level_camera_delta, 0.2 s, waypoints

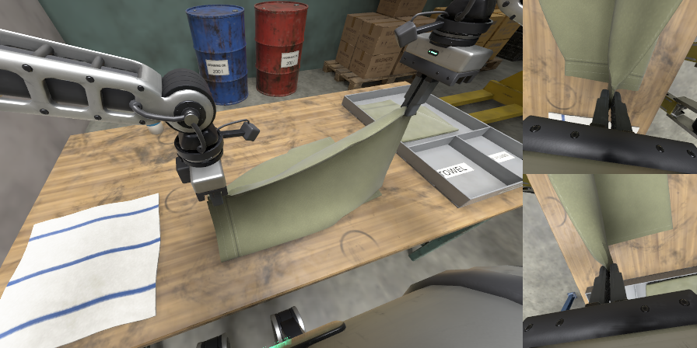R 310 219 376, 0 100 0, -30 0 96, 4. L -91 332 229, 0 100 0, 29 0 -96, 6. Base. Head -17 49. Camera 470, 0 75 66, 100 0 0

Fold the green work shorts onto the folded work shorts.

R494511521500500500497 L497506506500500500501 B499500500
